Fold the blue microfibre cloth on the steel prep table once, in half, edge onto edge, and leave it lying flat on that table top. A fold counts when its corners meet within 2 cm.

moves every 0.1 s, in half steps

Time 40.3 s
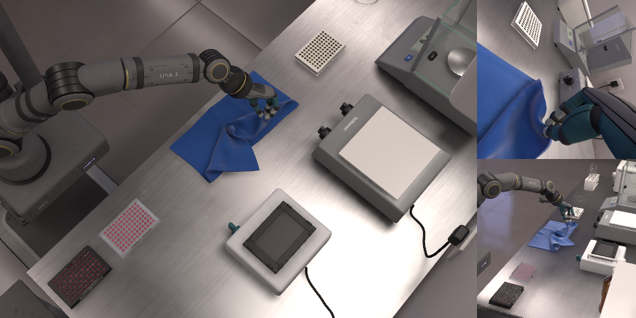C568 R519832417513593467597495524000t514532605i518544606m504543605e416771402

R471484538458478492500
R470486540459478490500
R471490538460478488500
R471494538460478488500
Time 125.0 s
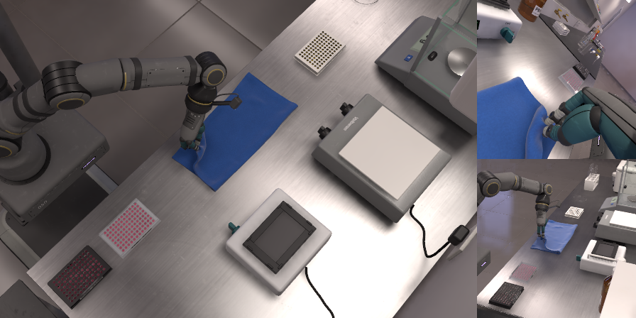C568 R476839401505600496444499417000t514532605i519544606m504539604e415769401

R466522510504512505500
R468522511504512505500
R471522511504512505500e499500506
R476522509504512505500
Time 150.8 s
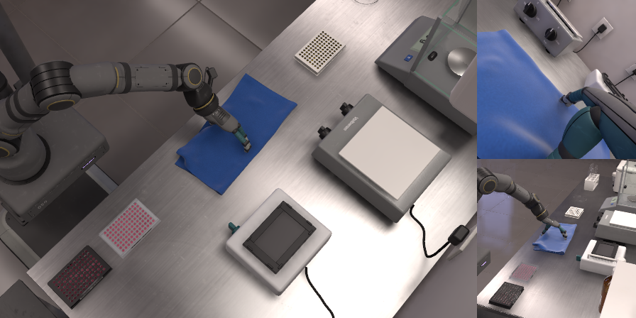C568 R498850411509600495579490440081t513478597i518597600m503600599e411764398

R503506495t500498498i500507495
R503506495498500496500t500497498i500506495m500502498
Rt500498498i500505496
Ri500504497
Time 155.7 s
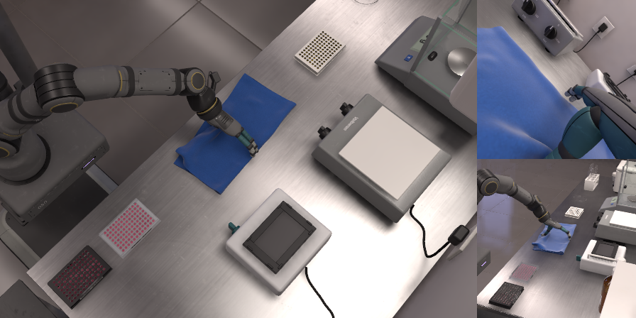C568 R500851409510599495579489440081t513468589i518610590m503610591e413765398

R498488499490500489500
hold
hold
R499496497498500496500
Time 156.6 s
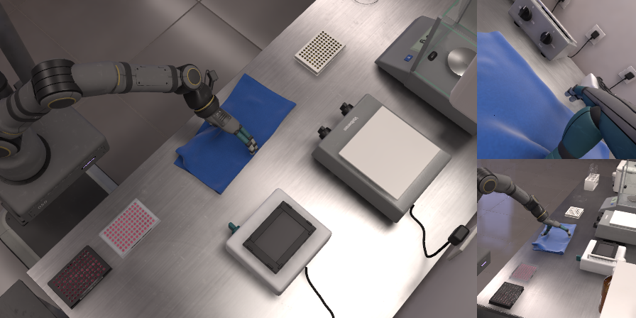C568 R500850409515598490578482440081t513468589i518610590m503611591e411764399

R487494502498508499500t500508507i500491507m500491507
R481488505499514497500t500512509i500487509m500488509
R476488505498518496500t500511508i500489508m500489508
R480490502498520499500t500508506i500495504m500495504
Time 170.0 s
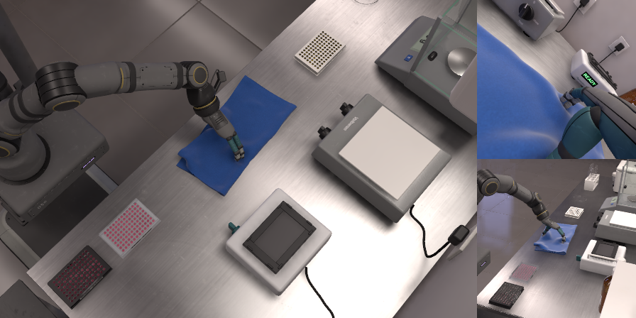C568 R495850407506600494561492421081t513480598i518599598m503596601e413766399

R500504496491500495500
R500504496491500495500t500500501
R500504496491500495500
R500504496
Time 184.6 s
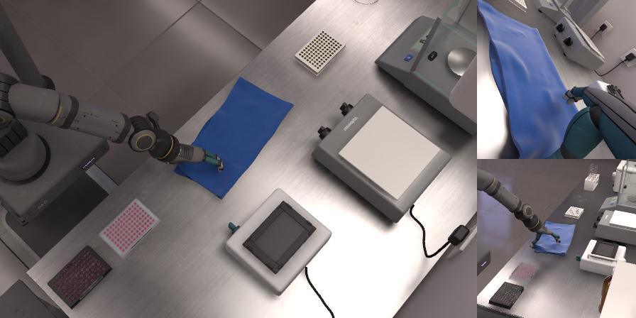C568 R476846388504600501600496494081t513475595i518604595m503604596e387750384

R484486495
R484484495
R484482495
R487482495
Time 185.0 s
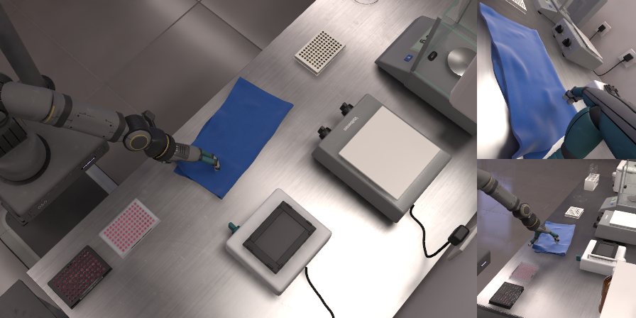C568 R474844387504600501600496494081t513475594i518604595m503604596e384749384

R489486496
hold
hold
hold
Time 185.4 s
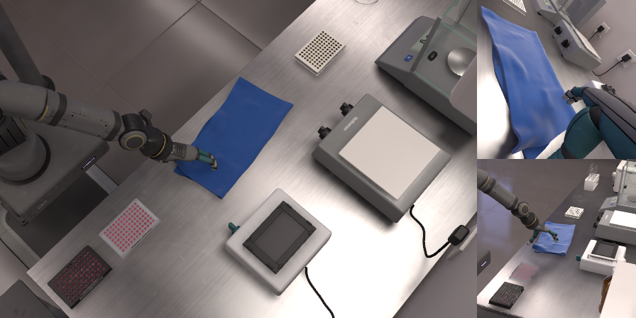C568 R472842387504600501600496494081t513475594i518604595m503604596e382749385

hold
R497500501500506500500t500502502i500498502m500497502
R496498502500512500500t500507505i500492506m500492506
R491498507500518500500t500511507i500488508m500488508
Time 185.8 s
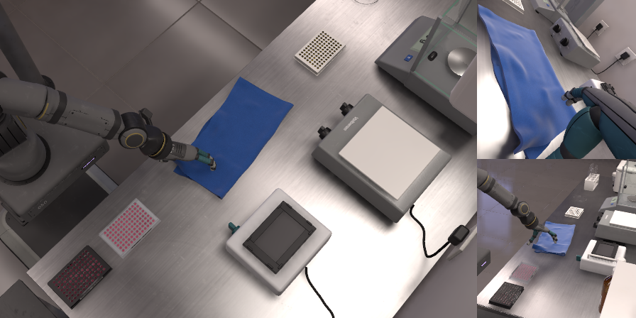C568 R472842387504600500599496490081t512478597i518600598m503600599e382748386

R489496507500524500500t500510506i500487508m500488507
R486496508502528501500t500507504i500486506m500487505
R485496510502530501500t500504502i500486503m500488502
R485496510501532503500t500508503i500489502m500489501
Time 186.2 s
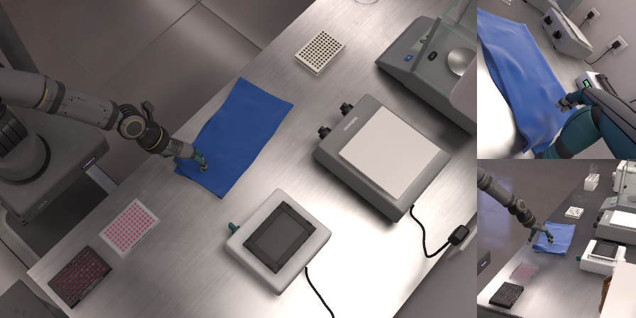C568 R470842389503600501597497476081t512487602i517582605m503585605e380748390

R484496512499532502500t500512502i500491500m500488500
R484496512499532502500t500512502i500489500m500488500
R482496510500532500500t500509501i500489500m500488500
R485496510500532500500t500509500i500495500m500495500
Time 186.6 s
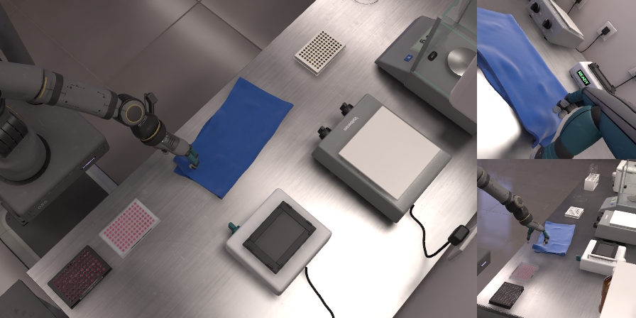C568 R467842391502600500592498461061t512499605i517572605m503573605e379747393

R486496508502530501500t500512500i500496500m500495500
R489496507501526503500t500505500i500499500m500499500
R489496507502522501500t501503500i500495500m500496500
Rt500501500i500499500m500499500
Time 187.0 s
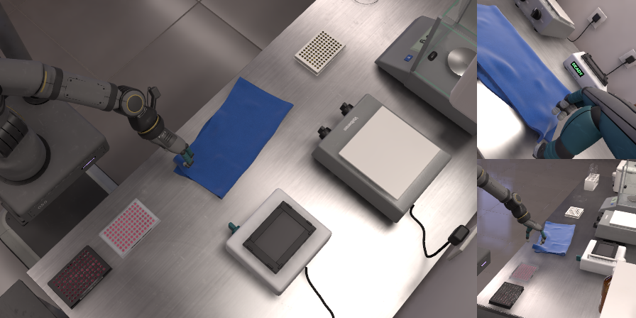C568 R465841393502600500585499447048t513507605i517567605m504568605e379747394

R495498501500508500500
Rt500508500i500496500m500498500
Rt500501500i500501500m499500500
Rt500502500i500499500m500499500
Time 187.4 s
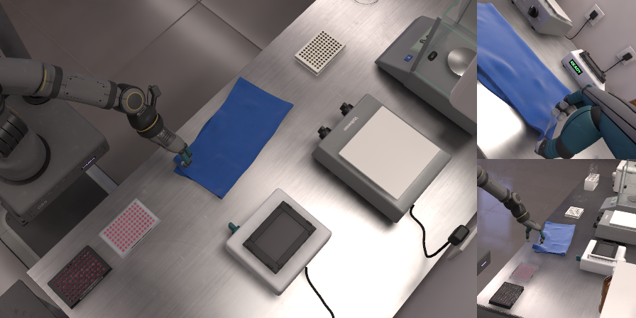C568 R465841393502600500583498445044t513510605i517566605m503567605e379747394

Ri500502500m500501500
Rt500503500i500497500m500497500
R497502501498500496500t500505500i500496500m500496500
R496504502493500491500
R495506504490500485500m500499500
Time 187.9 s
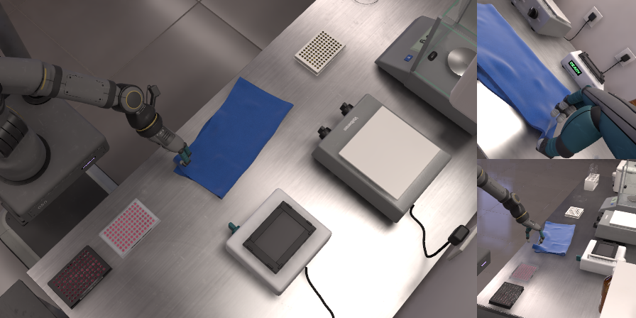C568 R464841394503600499583496445037t513514605i517563606m503564605e379747394

R493506505488500481500t500507499i500495499m500498499
R493508505487500479500t500502500i500498500m500499500
R495508504484500477500i501500500
R496510502482500476500t500498500i500502500
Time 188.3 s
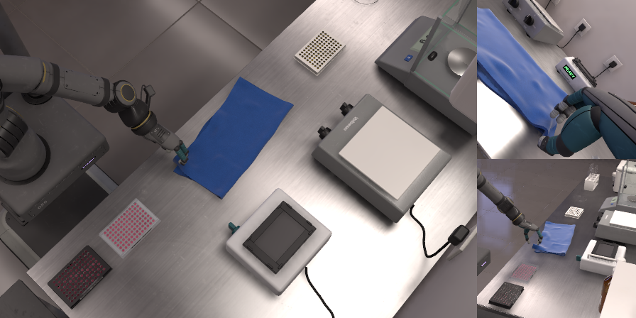C568 R464843394514599491582484445032t513517604i517561605m503563605e378747395

R500510500483500474500
R502510501484498472500i500501500
R503510499484498472500
R503510499485498475500
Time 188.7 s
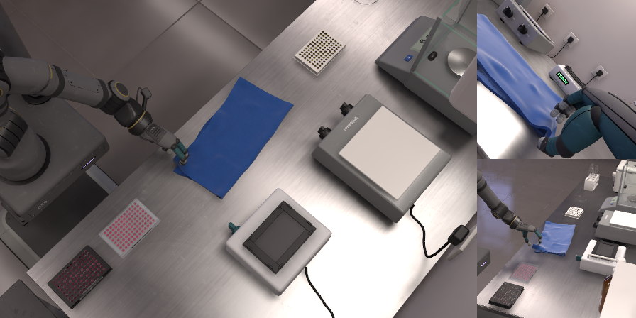C568 R465844394529594481578465448034t512516604i518562605m503562605e382748395

R504508498487500479500
R506508494
R507506492
R508504491
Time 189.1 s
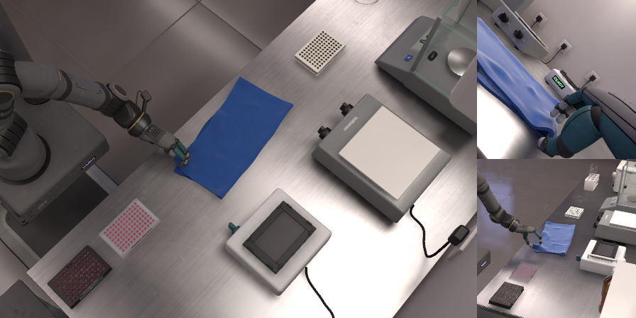C568 R466845393536590477575457450034t512516604i518563605m503562605e387749393

R508504491
hold
R503500495
hold
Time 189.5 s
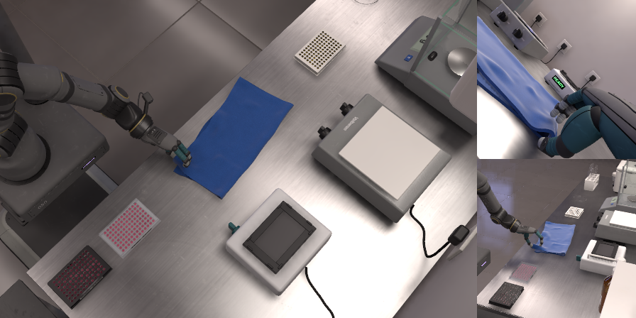C568 R467846392536590477575457450034t512516604i518563605m503562605e388750393

hold
Rt500503500i500497500m500497500
Rt500505500i500495500m500495500
Rm500495500
Rt500504500i500495500m500495500
Rt500504500i500495500m500495500
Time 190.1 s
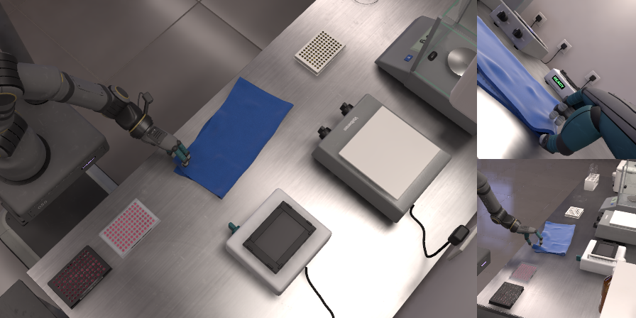C568 R467846392536590477575457450024t513521604i518558605m503557605e388750393

Rt500504500i500495500m500495500
Rt500504500i500495500m500495500
R500498496t500504500i500495500m500495500
Rt500504500i500495500m500495500
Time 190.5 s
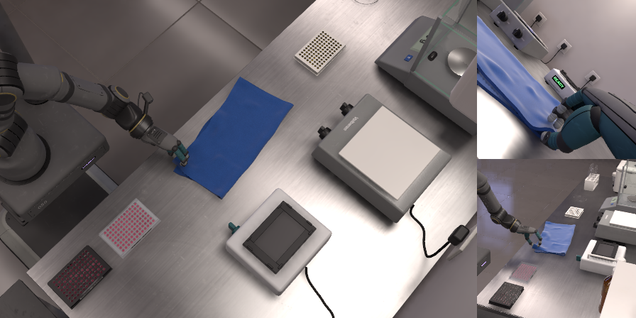C568 R467846392536590477575457450014t513525604i518552605m503551605e388750393

R502498497t500504500i500495500m500495500
R502496497t500504500i500495500m500495500
Rt500504500i500494500m500495500
R499494497t500504500i500494500m500495500
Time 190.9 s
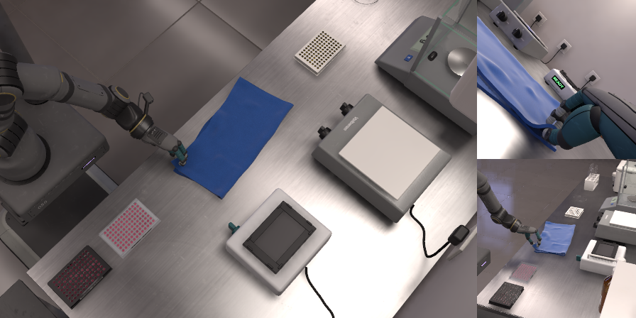C568 R468846392536590477575457450005t513529604i518547606m503546605e387750393

Rt500505500i500494499m500494500
R499494497t500505500i500494498m500494500
R499496497t500507499i500494498m500494499
Rt500506498i499496498m500497498
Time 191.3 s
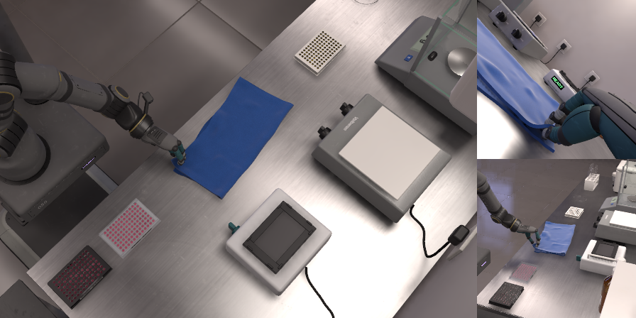C568 R468845392536590477575457450000t513529606i518543606m503541607e387749393

Rt501513496i499492497m501495497
Rt501519493i498488495m501493496
Rt501519493
Rt501519493
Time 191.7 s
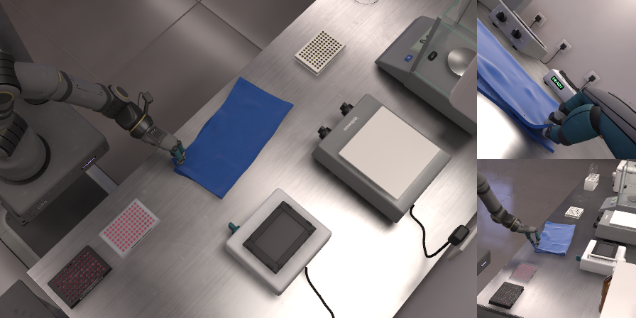C568 R468845392536590477575457450000t514531605i519542605m503540605e387749393

hold
Rt501520493i497488495m501494497
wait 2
R499498497501500503500m502494497
R500498496502500504500
R501498494505500507500
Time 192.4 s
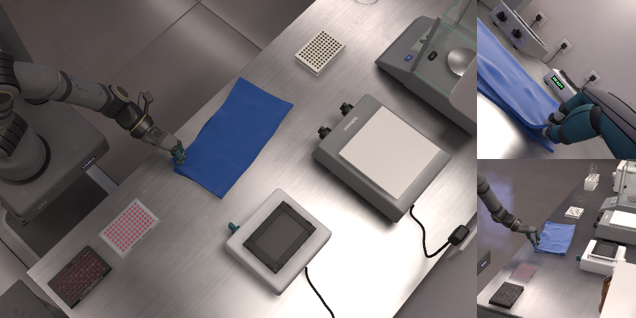C568 R468845392536591477576458450000t514531606i519541605m504539606e386749393

R502500492507500509500i497488495
R501500491507500511500
R502500489507500511500
R503498490509500512500i499487494
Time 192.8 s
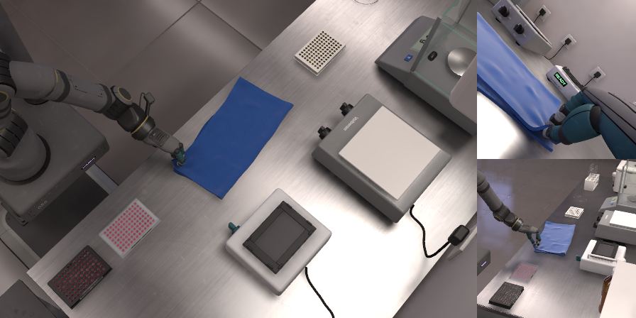C568 R467845391531593480578464449000t513531606i516542605m504539606e385749393

R503500490509500512500
R502500492511500513500
R502502492510500515500
R504502493509500512500
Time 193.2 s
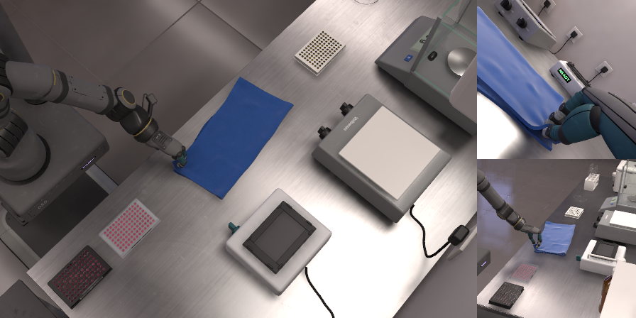C568 R468845390524596485580472447000t514531606i518542605m505539606e383748393

R503504495509500512500
R503504495509500512500
R503504495507500511500
R503504495508498510500
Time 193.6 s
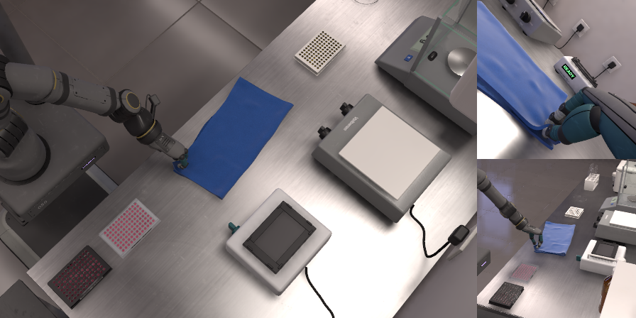C568 R468846390516598490582481446000t514531606i518542605m505539606e384748392

R500504496507500509500
hold
hold
hold
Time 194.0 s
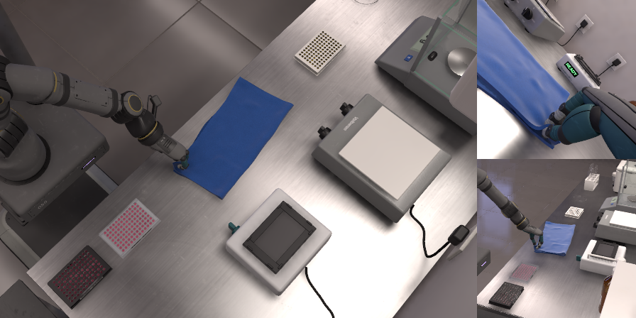C568 R468847390513599492582484445000t514531606i518542605m505539606e384748392

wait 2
R501500498
R502500497
R503502495
hold
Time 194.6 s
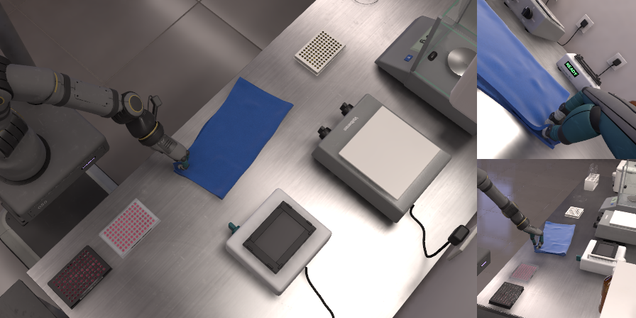C568 R468847389513599492582485445000t514531606i518542605m505539606e384749392

R501504494
hold
R499502497
R499502497
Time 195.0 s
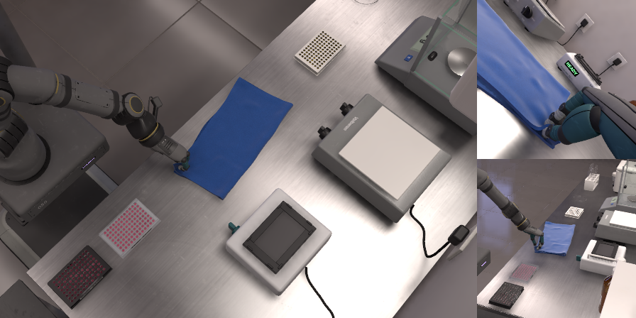C568 R468847389513599492582485445000t514531606i518542605m505539606e385749391

R498504499
hold
hold
R501504498
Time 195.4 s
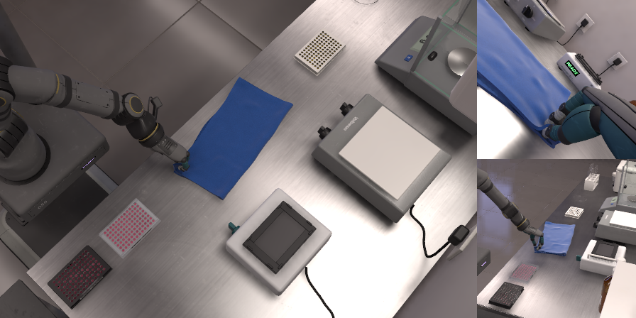C568 R468848389513599492582484445000t514531606i518542605m505539606e385749391

hold
R499500497
hold
hold
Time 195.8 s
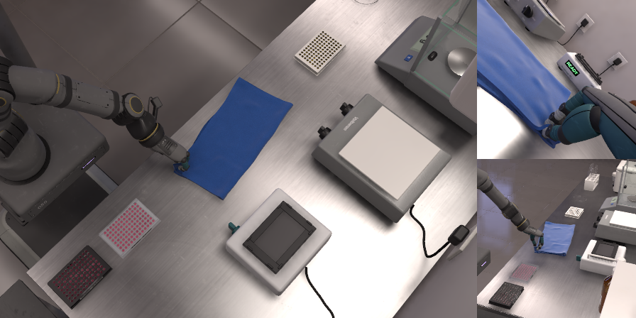C568 R468848389513599492582484445000t514531606i518542605m505539606e385749391

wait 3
Rt500517494
Rt498497499
Rt497492500
Rt496488501
Rt496488501
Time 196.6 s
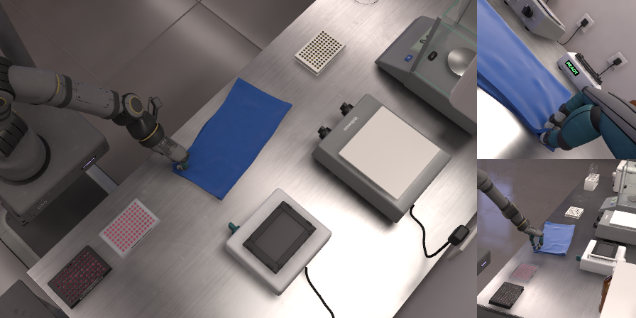C568 R468848389513599492582485445001t512521606i517535602m504535603e385749391

Rt496488500
Rt497488500
Rt498487499
Rt498487498
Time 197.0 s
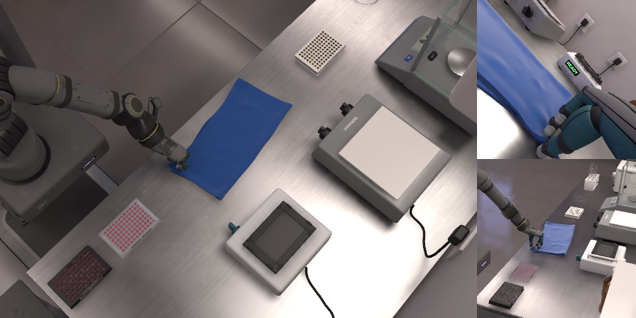C568 R468848389513599492582485445011t508507606i516529599m504533603e385749391

hold
Rt499492498
hold
hold
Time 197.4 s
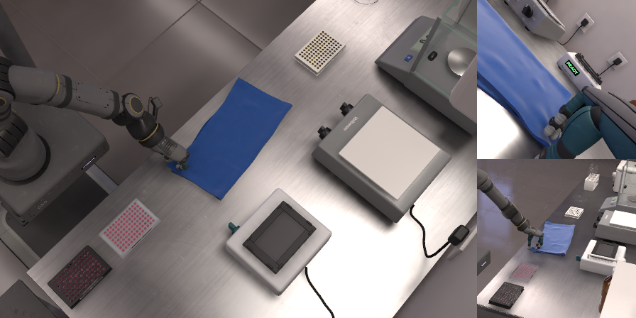C568 R468848389513599492582485445021t507497604i516529599m504533603e385749391

R501496498
R501492498
R501488498
R499484497
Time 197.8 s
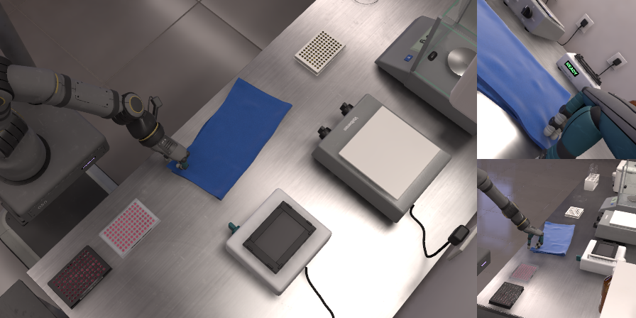C568 R468847389513599492582485445022t507496604i516529599m504533603e384749391

R499478497
R498474499
R500478500
hold
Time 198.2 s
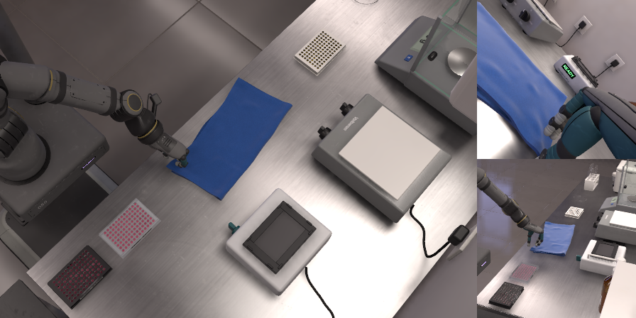C568 R468843389513599492582484445022t507496604i516529599m504533602e382748393

hold
hold
hold
R495494497501500503500t505514501i501510504m499511503
R490488494502500504500t506512500i502531507m499537504
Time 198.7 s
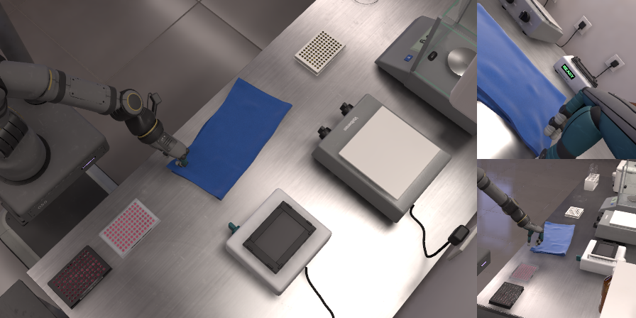C568 R468843389513599492582485445022t507496604i516529599m504533603e381748393

R482484492505500507500t506505500i502541506m499541503
R476482493507500509500t503492499i501544502m500537500
R472482493507500509500t501485499i500534499m500522499
R469484493508500510500t500484498i499524497m500520498
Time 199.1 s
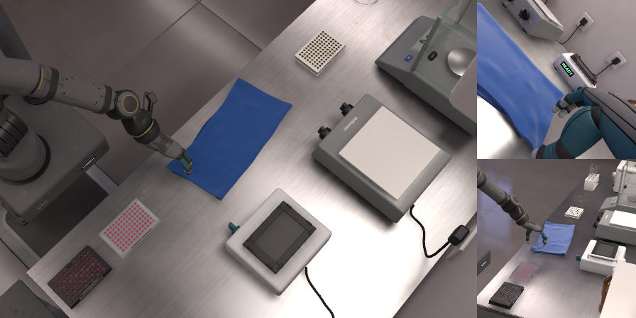C568 R464840388509599495583489445066t513499604i518578606m504578606e376747395

R466488494507498511500
R469492493507498511500
R472494493507500509500i500502499
R474496494505500507500
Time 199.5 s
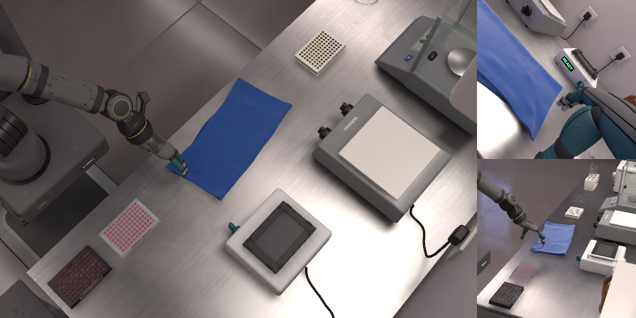C568 R459839388504600499584496445081t513488603i517590604m503591605e371746398

hold
hold
hold
hold
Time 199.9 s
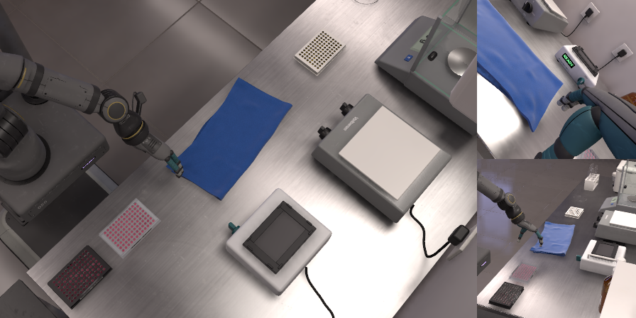C568 R457839388502600500584498445081t512488602i518590603m503591605e369746399

hold
hold
R498500496498504496500t500505502i500496502m500494501
R499500495493506491500t500511502i500490502m500488501
R497500494486508487500t500511502i500489502
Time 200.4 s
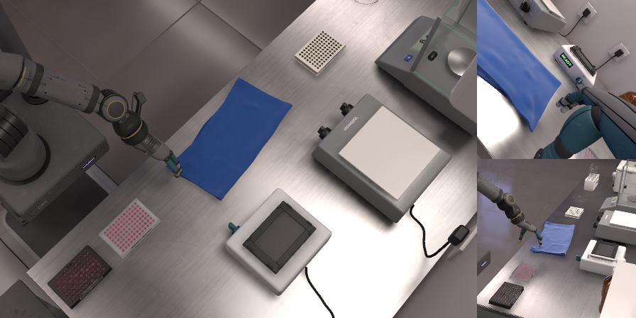C568 R457839387504600498582495444077t513494604i517584605m503584605e369746399

R497500494484510484500t500510501i500490501m500488500
R495502493481510482500t500511500i500490500m500489500
R495504493478512478500t500511500i500489500m500488500
R496506491476512477500t500510500i500490500m500488500
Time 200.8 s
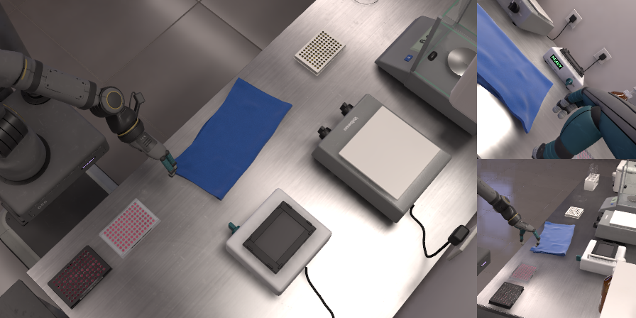C568 R456839386513598487578481440051t513507605i517571606m503570606e369746400

R498506492476514474500t500510500i500490500m500495500
R498504492475514471500t500504500i500496500m500495500
R498506492475516471500t500503500i500495500m500497500
R500506493475516471500t500503500
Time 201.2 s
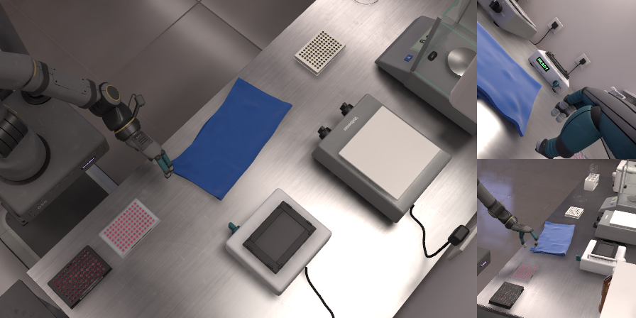C568 R457840384525593472569462438039t513513605i517564606m504564606e374746398

R500508493475516471500t500501500m500499500
R500508493472514472500t500507499i500495499m500497499
R500510496474514473500t500502500i500498500m500499500
R500510496474514473500i500501500
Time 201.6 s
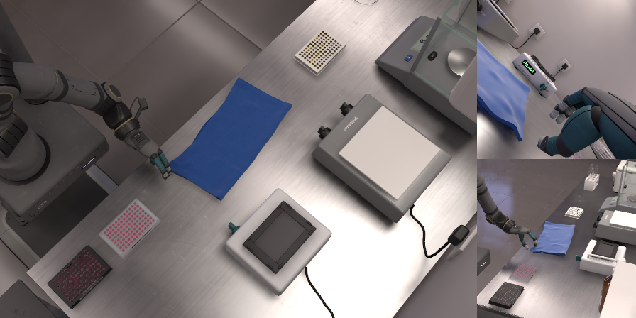C568 R457841382535583457557444439031t513517604i517560605m504562605e386749392

R500512496476514474500t500499500i500502500
R500512496476512477500
R500510496480512479500
R500510496481510482500
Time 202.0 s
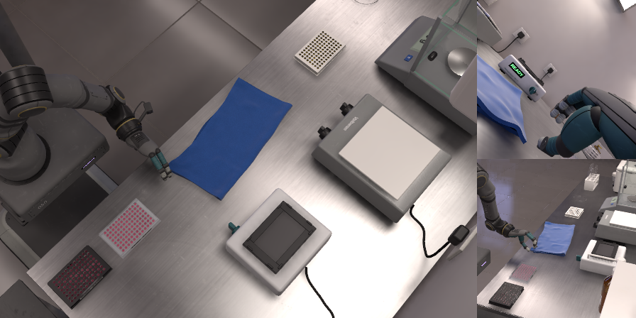C568 R458843381542572445545431443033t513516604i517562605m504562605e400756390

R500508496484510484500
hold
hold
hold
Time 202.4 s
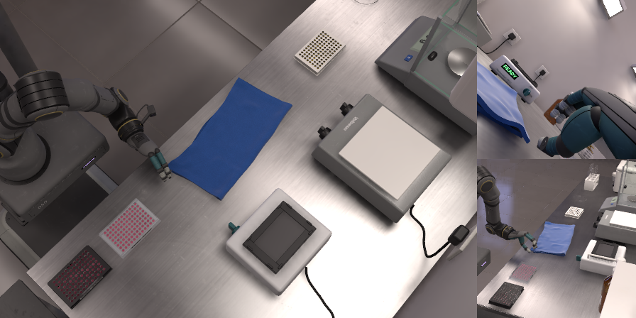C568 R458843381544567440539425446033t513516604i517562605m504562605e407760390

hold
hold
R498500503502496504500
R496500507508490507500
R496500511510486511500
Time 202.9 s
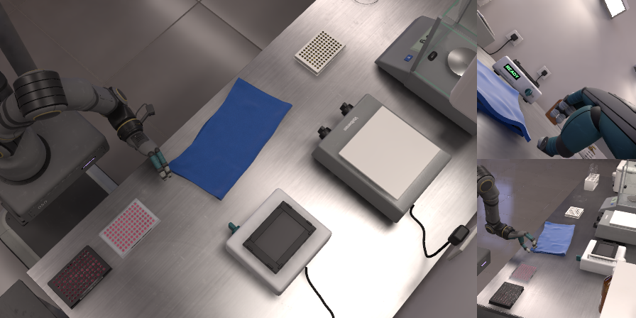C568 R458843381544568442541427446033t513516604i517562605m504562605e406760390

R496498511512484512500e463474492
R496498514514484513500
R499500513514484513500
R500502516514484513500
